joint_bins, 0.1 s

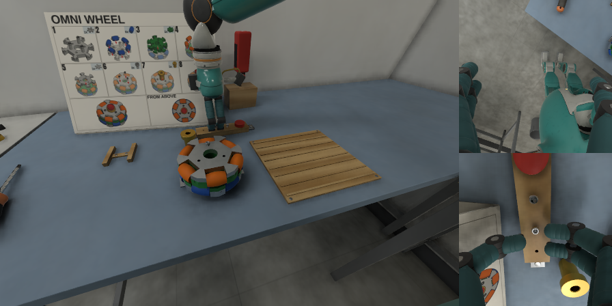R joints 72 67 -80 96 -95 71 76, 462 -297 28, 0 0 -100, -87 50 0, 19, tips 0 -19 129, 12 17 130, -12 17 131. L joints 127 79 -79 102 -54 109 -33, 362 239 451, 0 0 -100, 0 -100 0, 126, tips 0 75 145, 12 -74 147, -12 -74 147. Torso joints 483. Base. Head -46 41. Camera 167 -60 248, 53 -54 -65, -71 -70 0

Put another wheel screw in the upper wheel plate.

127 127 128 127 127 127 128 37 128 128 128 128 128 128 128 128 128 128 128 128 128 128 128 128 255 128 128 128 128 128 128 128 128 128 128 128 128 128 128 128
